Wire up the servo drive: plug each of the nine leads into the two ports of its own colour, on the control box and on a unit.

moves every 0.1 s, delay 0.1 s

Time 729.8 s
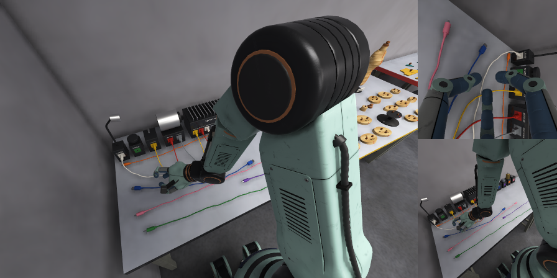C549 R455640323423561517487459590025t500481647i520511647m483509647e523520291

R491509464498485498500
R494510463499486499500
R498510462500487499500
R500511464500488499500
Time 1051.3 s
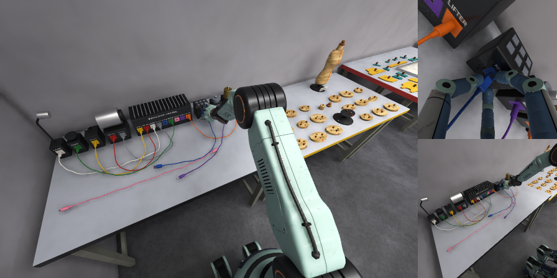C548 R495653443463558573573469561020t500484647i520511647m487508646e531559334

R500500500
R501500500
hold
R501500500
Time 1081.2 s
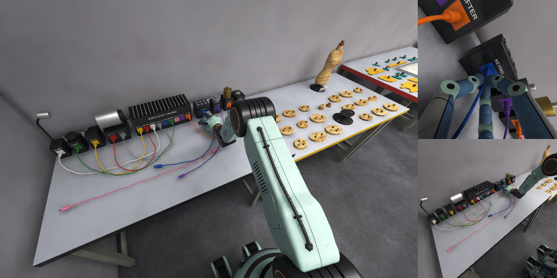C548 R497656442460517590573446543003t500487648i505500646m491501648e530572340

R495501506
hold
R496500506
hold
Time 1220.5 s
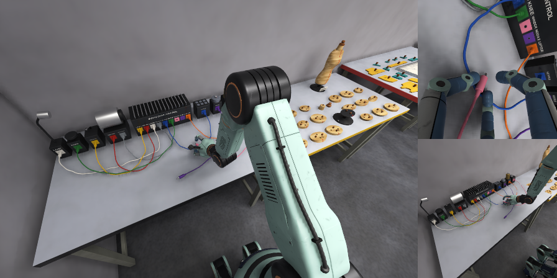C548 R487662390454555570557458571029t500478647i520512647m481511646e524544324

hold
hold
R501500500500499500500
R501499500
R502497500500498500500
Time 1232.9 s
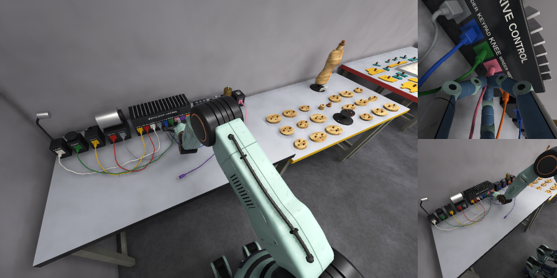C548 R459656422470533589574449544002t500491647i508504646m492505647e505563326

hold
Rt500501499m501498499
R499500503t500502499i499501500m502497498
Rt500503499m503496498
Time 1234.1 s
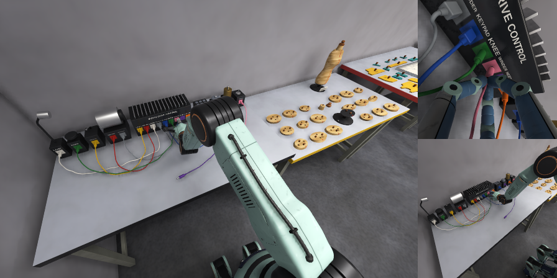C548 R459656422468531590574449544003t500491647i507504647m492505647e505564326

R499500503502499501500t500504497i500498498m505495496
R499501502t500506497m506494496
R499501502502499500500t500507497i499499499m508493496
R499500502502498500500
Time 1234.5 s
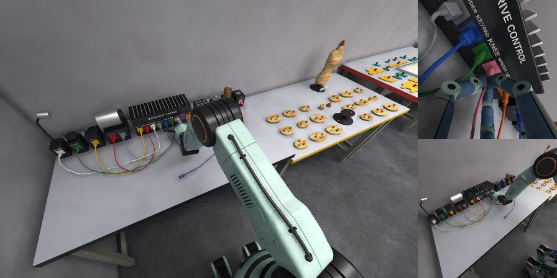C548 R458656422467529590574448544002t500491646i507503645m492505646e505565327

R499499502502498501500
R499499503
R499500503502499501500
R500500503
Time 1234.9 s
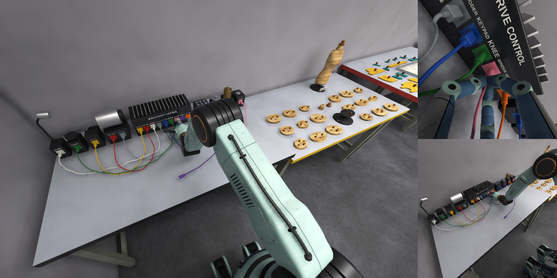C548 R458655422465526590573448544002t500491646i507503646m492505647e506565327

R500500504502499501500
R500500504
R500500503502499501500t500502500i500502502m502498500
R499500503502499501500t500503500m503497499
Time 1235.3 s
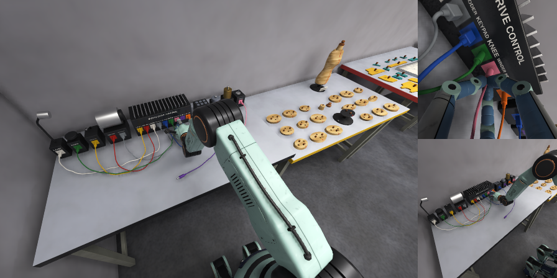C548 R459656423463524590573448544002t500491646i507503646m492505647e506567328

R498500504502499501500t500504500i499503503m504496499
R498500504502499500500t500506499i499500500m505494497
R498501503502499500500t500506498m507493496
R498501503502499501500t500506497i499497497m508491495
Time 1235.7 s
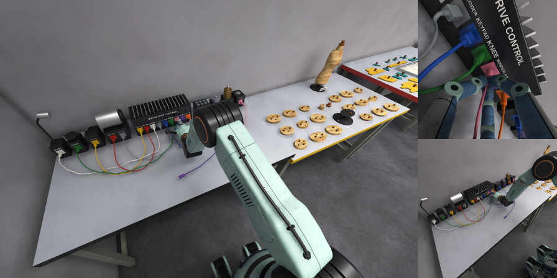C548 R458656423462521590573447544003t500492648i507506648m491506648e506568329

R498500503502498501500
R498499503502498501500
hold
hold
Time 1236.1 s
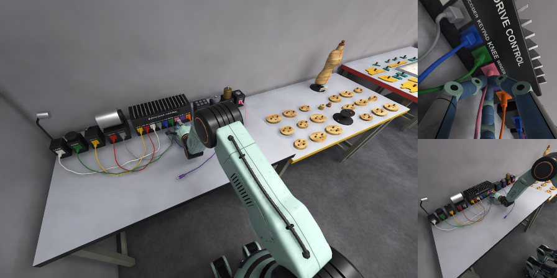C548 R458656423460519590572447544002t500492647i507504646m492506648e506569329

R499499504
hold
hold
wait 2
R498498504
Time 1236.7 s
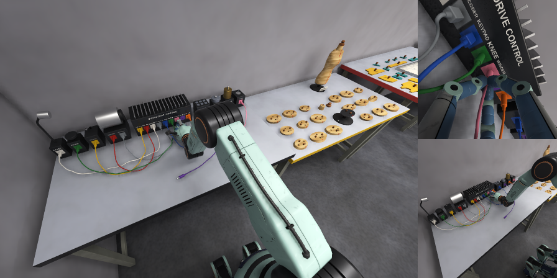C548 R458656423460519590572447544002t500492647i507504646m492506648e507569329

R498498505
hold
R499500505t500501499i499501501m502497498
Rt500501498m503495497
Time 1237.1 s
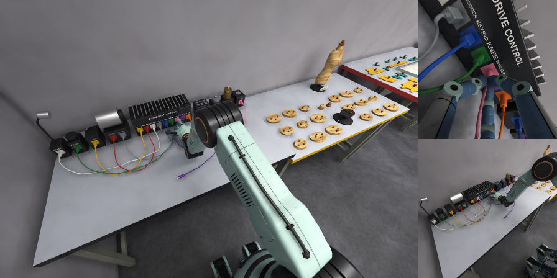C548 R458655423460519589572447544002t500492647i507504646m492506648e507569330

R498500505i499501502m505494496
R497500504t500503497m506492495
Rt500505497i499500500m507492495
R497500504501500500500t500507497m509492495
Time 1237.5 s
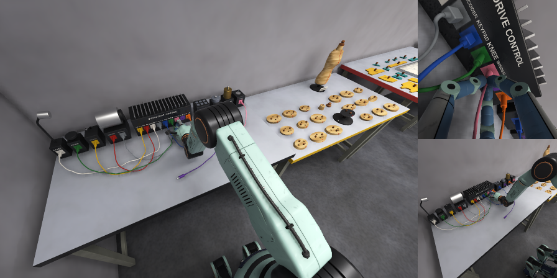C548 R458656423460519590572447544003t500490646i507504647m491504646e506569330

hold
R498499505
hold
R499499506
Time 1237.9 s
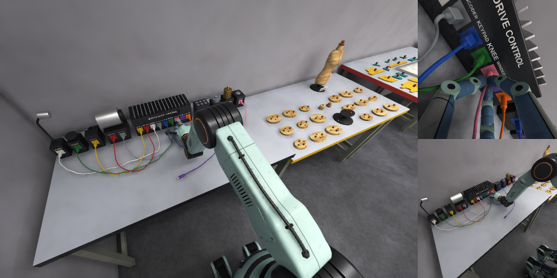C548 R458656423460518590572446543002t500490646i507504647m492504647e506570330

Rt500504500i500500499m502499500
Rt500505501m503499500
R499500504t500507500i500500498m504498499
R499501504t500508498m506496498
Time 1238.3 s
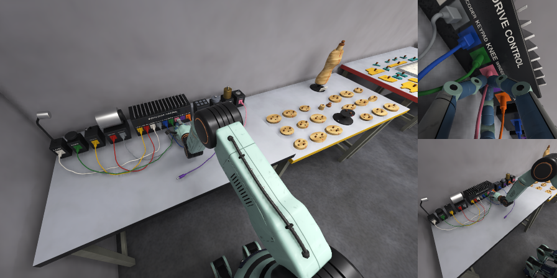C548 R458655424459518590572446543003t500491648i507505647m491506648e506570330

R499501504t500508496m508494496
R498500505t500507494i498497499m509491494
hold
R498500504t500499499i498498501m501496498
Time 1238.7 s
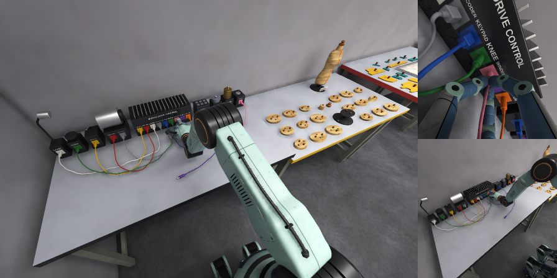C548 R457656424460518590572446543002t500492647i508505646m492506648e506570330

Rt500499499i498498502m502495498
Rt500501499i496498502m503494497
Rt500504498m506494496
Rt500507497i498501502m509494495
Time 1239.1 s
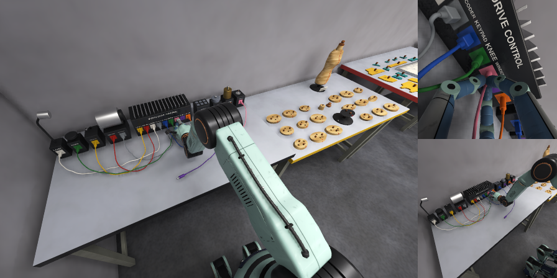C548 R457655425460518590573446543003t500489647i506502647m490504647e506570330

Rt500510496i500503501m512494494
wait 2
R499501505t500502499i502501499m504499498
R499500505t500503499i503502498m506498497
R499500505t500504498i504502498m508497496
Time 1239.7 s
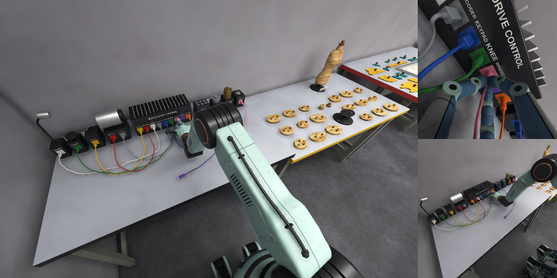C548 R457655424459518590572446543002t500491647i506503647m491505648e506570330

R500500505t500506497i504503499m510495495
R500500505t500507497i503502502m511494495
R499500504t500508496i500501503m511492494
R499500504
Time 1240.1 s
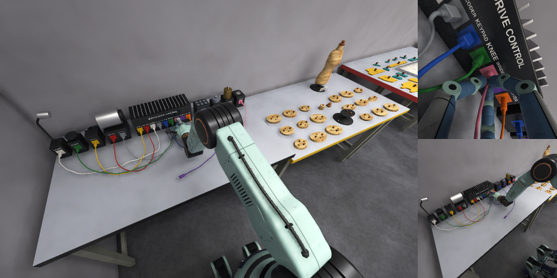C548 R458656425459518590572446544004t500491647i510506645m492506647e507571330

R498500505
Rt500501500i496497499m501498500
R498499505t500502500i493496498m501496499
R497499506t500503499i491494497m502495499
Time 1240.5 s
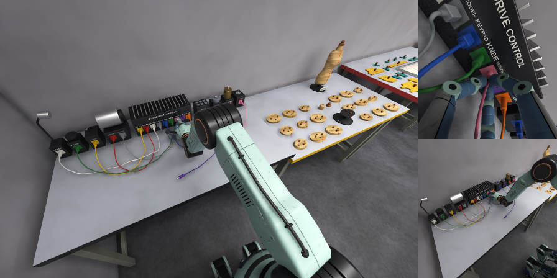C548 R457656425459518590572446543004t500490647i509505647m492506647e506571330

Rt500506498i490494496m503494498
R498500506t500508497i490494495m506494497
R499501506t500510496i490494494m508494496
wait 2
R499501505
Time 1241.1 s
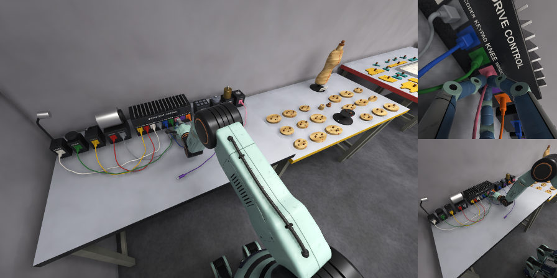C548 R457655425459518590572446544003t500490648i507504647m491504648e507570330

R500501503
R501501501
R502500500
R502500499
hold
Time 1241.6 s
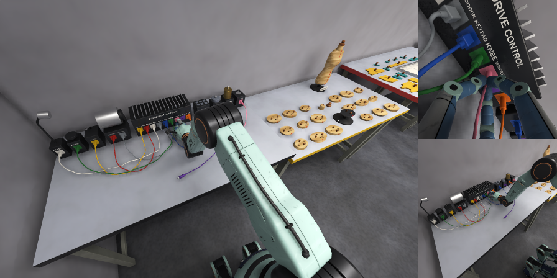C548 R458655424459518590572446543002t500490648i506503646m491505648e507570330

R501500499
hold
Rt500502498i502501500m503499498
Rt500504496i503502500m506498496
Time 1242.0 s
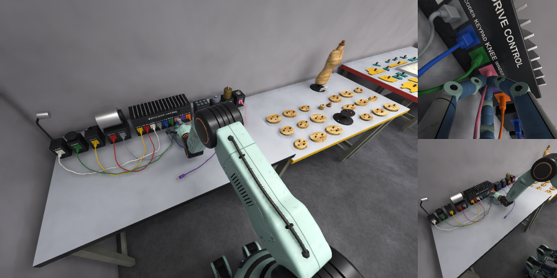C548 R462659423460518590573446543002t500490648i506503647m490505648e511573328

Rt500491498i509505499m497502498
Rt500489497i509505499m492504499
Rt500489497i511506501m489504500
Rt500492501m493503501
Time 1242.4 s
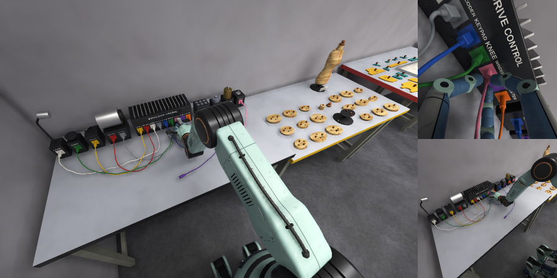C548 R458655424460518590572446543017t500482645i513507645m487508646e507570330

Rt500499502m498501501
Rt500502502
Rt500503501i501501500m501500500
hold
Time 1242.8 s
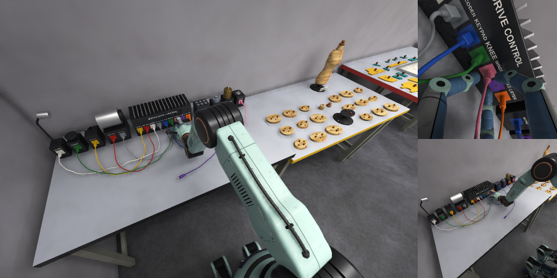C548 R458655424459518590572446543026t500479646i519511647m483509647e507570330

Rt500501500
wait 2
R501496499
R501490497
R503481493500499500500
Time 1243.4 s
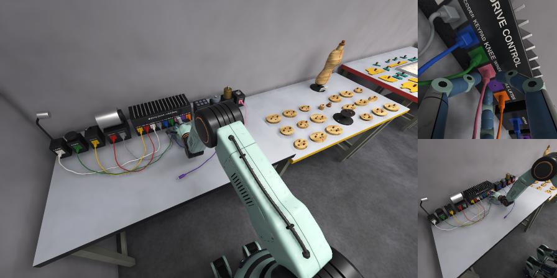C548 R458654423459518590572446543025t500481647i520511647m483509647e507569329

R506475488500498500500
R509471482500494498500
R511472475500489497500
R509478471499486496500
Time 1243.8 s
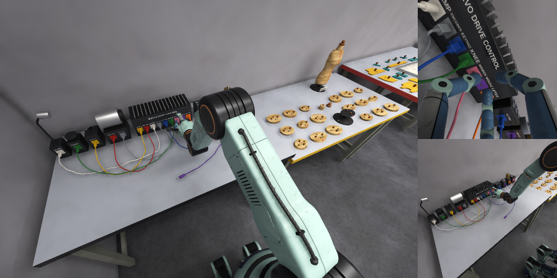C548 R461643417454519587568445548025t500481647i520511647m483509647e511557326

R505486471499484496500
R504492472499483497500
R504497474499483497500
R504500475499482497500
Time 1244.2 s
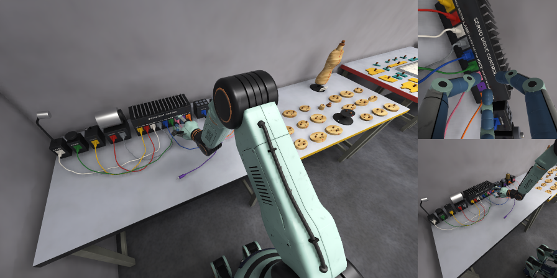C548 R463637404436522574552443563025t500481647i520511647m483509647e519546323

R503502476499482497500
R503503477499482497500
R504503478499482497500
R504502481500482498500
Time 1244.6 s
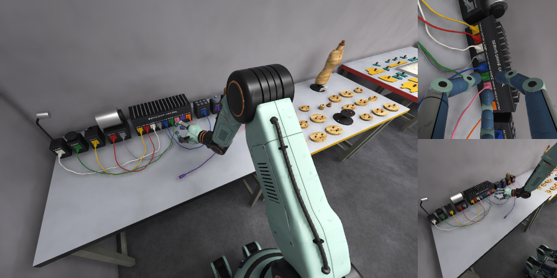C548 R464638393421526555532441574025t500481647i520511647m483509647e525543323

R503502483500482498500
R503503485500482497500
R504503485500482496500
R504503484500483495500
